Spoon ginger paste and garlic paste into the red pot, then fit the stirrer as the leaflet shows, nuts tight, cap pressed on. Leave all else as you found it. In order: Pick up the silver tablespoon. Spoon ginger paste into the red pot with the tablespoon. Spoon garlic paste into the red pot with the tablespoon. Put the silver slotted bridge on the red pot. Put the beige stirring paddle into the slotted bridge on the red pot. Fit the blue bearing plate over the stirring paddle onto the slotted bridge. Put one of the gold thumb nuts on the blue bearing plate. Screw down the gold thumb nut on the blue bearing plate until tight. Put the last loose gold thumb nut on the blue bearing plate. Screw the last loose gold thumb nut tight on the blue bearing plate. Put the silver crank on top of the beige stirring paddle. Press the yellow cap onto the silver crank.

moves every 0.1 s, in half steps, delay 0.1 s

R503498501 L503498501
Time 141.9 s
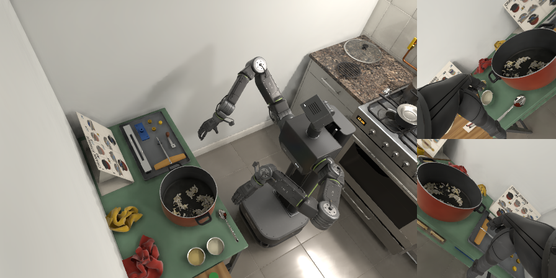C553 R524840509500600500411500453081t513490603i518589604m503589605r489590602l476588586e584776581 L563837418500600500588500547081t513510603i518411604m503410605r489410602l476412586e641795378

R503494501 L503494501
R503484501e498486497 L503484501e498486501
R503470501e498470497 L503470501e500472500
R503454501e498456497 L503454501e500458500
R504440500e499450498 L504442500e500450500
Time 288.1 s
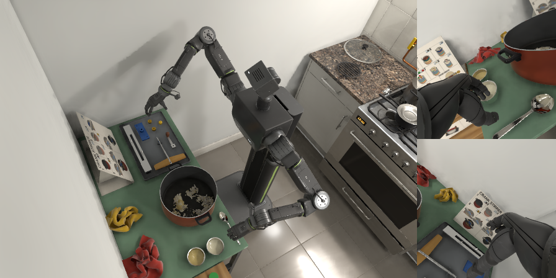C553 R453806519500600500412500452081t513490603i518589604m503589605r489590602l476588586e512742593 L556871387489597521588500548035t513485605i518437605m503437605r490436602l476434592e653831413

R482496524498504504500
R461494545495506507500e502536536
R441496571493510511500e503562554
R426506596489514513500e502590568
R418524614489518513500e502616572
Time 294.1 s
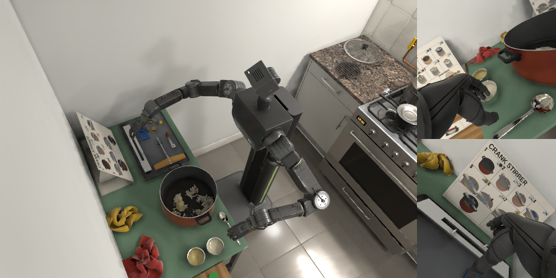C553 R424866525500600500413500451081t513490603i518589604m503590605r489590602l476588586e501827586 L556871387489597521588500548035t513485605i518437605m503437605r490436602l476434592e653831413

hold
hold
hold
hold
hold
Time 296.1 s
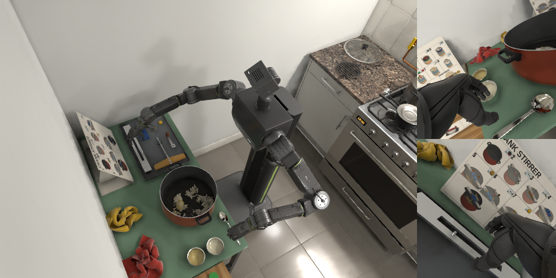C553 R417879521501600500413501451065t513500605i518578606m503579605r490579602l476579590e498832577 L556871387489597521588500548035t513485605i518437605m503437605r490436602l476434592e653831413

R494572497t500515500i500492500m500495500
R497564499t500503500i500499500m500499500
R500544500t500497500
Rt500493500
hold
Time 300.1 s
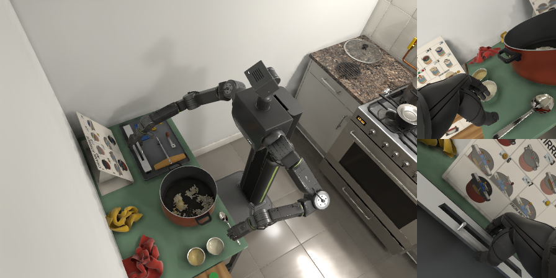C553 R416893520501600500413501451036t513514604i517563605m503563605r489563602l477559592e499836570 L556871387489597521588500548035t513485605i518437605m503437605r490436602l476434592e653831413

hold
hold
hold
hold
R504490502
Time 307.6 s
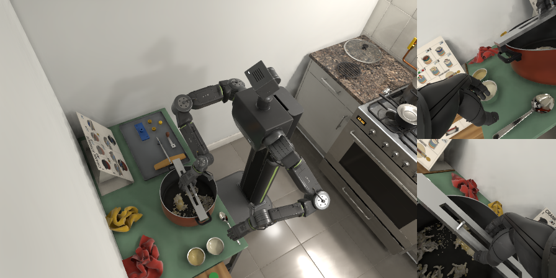C553 R498858437503600499412502453036t514514605i516563606m503562605r489562602l477556591e486783512 L556871387489597521588500548035t513485605i518437605m503437605r490436602l476434592e653830413

hold
hold
hold
hold
Rt501537486
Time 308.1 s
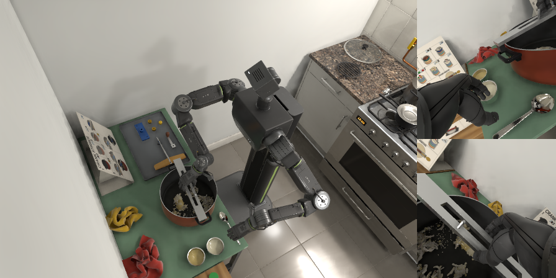C553 R498858437503600499412502453036t515514605i516563606m503562605r489562602l477556591e486783512 L556871387489597521588500548035t513485605i518437605m503437605r490436602l476434592e653830413

hold
hold
hold
hold
hold
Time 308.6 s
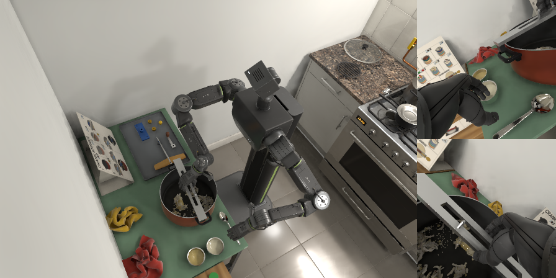C553 R498858437503600499412502453036t514514605i516563606m503562605r489562602l477556591e486783512 L556871387489597521588500548035t513485605i518437605m503437605r490436602l476434592e653830413

Rt500537486
hold
hold
hold
hold
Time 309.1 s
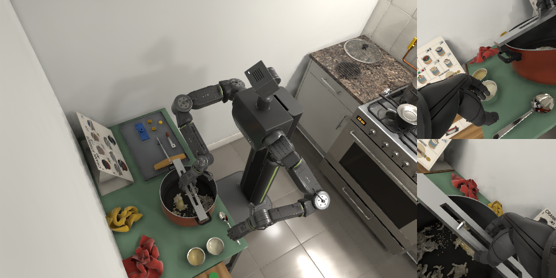C553 R498858437503600499412502453036t513514605i516563606m503562605r489562602l477556591e486783512 L556871387489597521588500548035t513485605i518437605m503437605r490436602l476434592e653830413

hold
hold
hold
hold
hold
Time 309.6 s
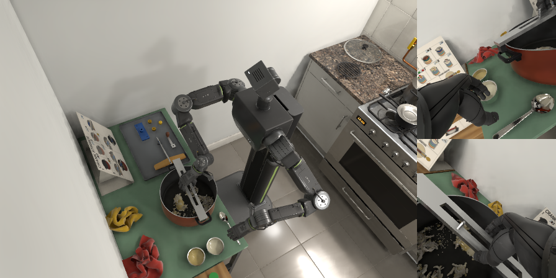C553 R498858437503600499412502453036t513514605i516563606m503562605r489562602l477556591e486783512 L556871387489597521588500548035t513485605i518437605m503437605r490436602l476434592e653830413

Rt500537487i501479494
hold
hold
hold
hold
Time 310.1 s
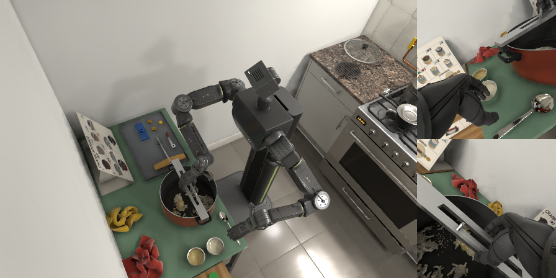C553 R498858437503600499412502453036t512514605i518562606m503562605r489563602l477556591e486783512 L556871387489597521588500548035t513485605i518437605m503437605r490436602l476434592e653830413

hold
hold
hold
hold
hold
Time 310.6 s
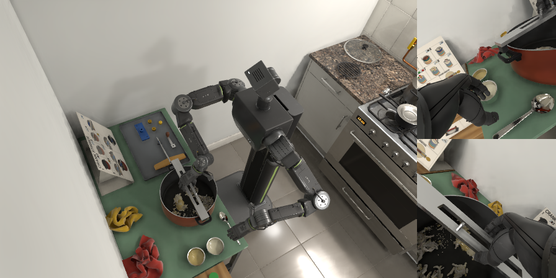C553 R498858437503600499412502453036t512514605i518562606m503562605r489563602l477556591e486783512 L556871387489597521588500548035t513485605i518437605m503437605r490436602l476434592e653830413

hold
hold
hold
hold
hold
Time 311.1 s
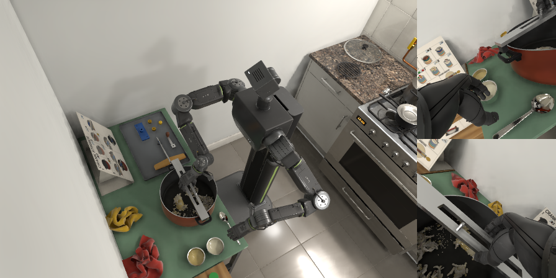C553 R498858437503600499412502453036t512514605i518562606m503562605r489563602l477556591e486783512 L556871387489597521588500548035t513485605i518437605m503437605r490436602l476434592e653830413

Rt503537486
hold
hold
hold
hold
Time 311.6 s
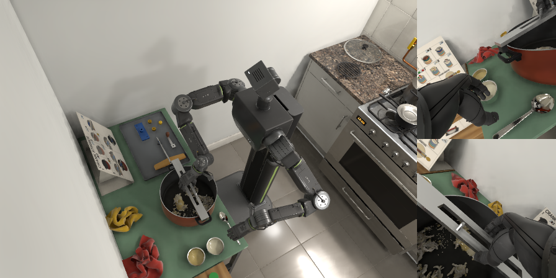C553 R498858437503600499412502453036t512514605i518562606m503562605r489563602l477556591e486783512 L556871387489597521588500548035t513485605i518437605m503437605r490436602l476434592e653830413

hold
hold
hold
hold
hold
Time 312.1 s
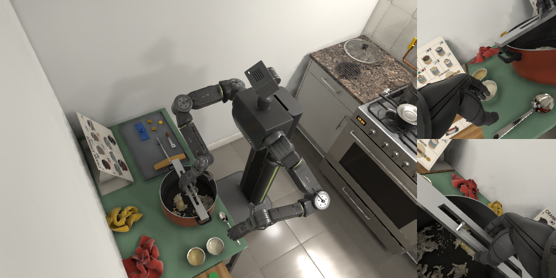C553 R498858437503600499412502453036t512514605i518562606m503562605r489563602l477556591e486783512 L556871387489597521588500548035t513485605i518437605m503437605r490436602l476434592e653830413

R499498503500498500500
R499504503
R498508504500496500500
R499510503
R499510503
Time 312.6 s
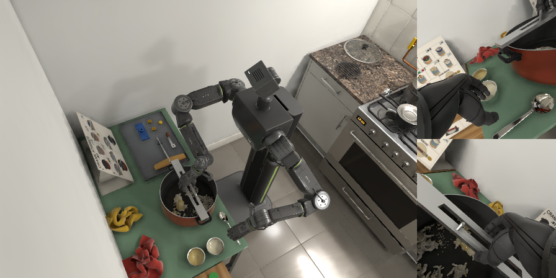C553 R498859437503600499413503452036t512514605i518562606m503562605r489563602l477556591e486784512 L556871387489597521588500548035t513485605i518437605m503437605r490436602l476434592e653830413

R502510503
R502510503
R502510503
R500510504
R500510504
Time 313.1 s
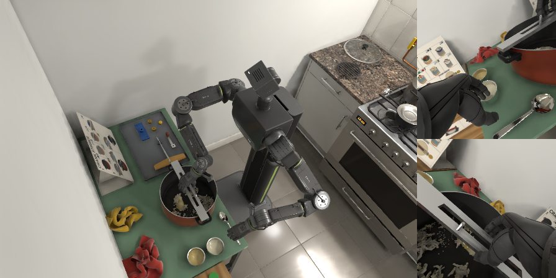C553 R498862437503600499413503451036t512514605i518562606m503562605r489563602l477556591e486786511 L556871387489597521588500548035t513485605i518437605m503437605r490436602l476434592e653830413

R500510504
R500510504
R502508503
hold
R502496503t504537486r500496500
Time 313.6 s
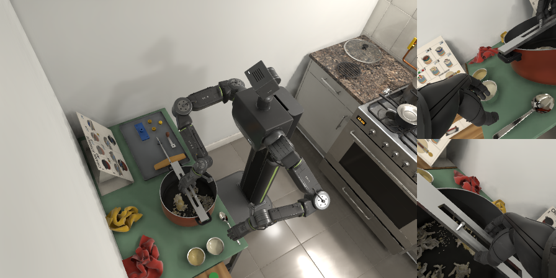C553 R498865437503600499413502451036t512514605i518562606m503562605r489563602l477556591e486788511 L557871387489597521588500548035t513485605i518437605m503437605r490436602l476434592e653830413

hold
hold
Rr500495499
hold
hold
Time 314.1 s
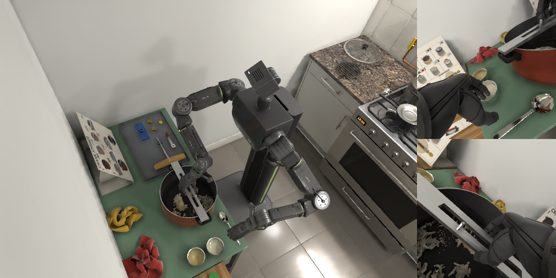C553 R498865437503600499413502451036t513514605i518562606m504562605r489563602l477556591e486788511 L556871387489597521588500548035t513485605i518437605m503437605r490436602l476434592e653830413

hold
hold
hold
hold
hold
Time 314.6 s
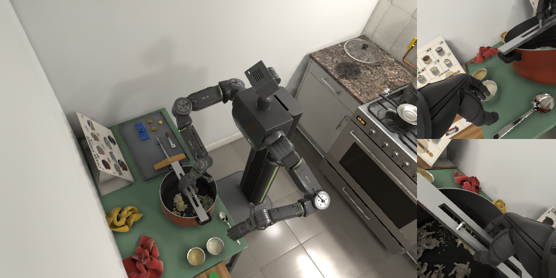C553 R498865437503600499413502451036t513514605i518562606m504562605r489563602l477556591e486788511 L556871387489597521588500548035t513485605i518437605m503437605r490436602l476434592e653830413

hold
hold
hold
hold
hold
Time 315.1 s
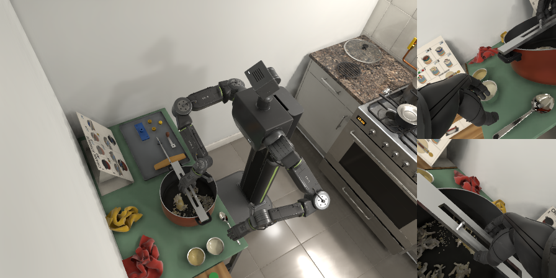C553 R498865437503600499413502451036t513514605i518562606m504562605r489563602l477556591e486788511 L556871387489597521588500548035t513485605i518437605m503437605r490436602l476434592e653830413

hold
hold
hold
hold
hold
